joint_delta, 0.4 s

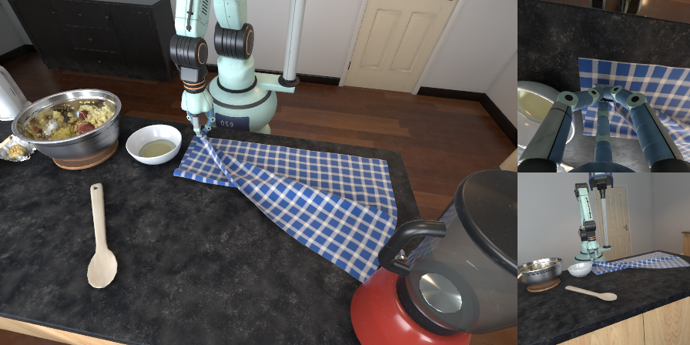R joints 7 6 137 1 31 -75, 306 -37 56, 0 0 -100, 39 92 0, 0, tips 0 -6 146, 4 3 146, -10 4 147. Torso joints 292. Camera 944 243 570, -69 -9 -72, -17 99 3

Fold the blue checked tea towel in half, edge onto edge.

R503546520504434467533t500523484i472483473m534482472
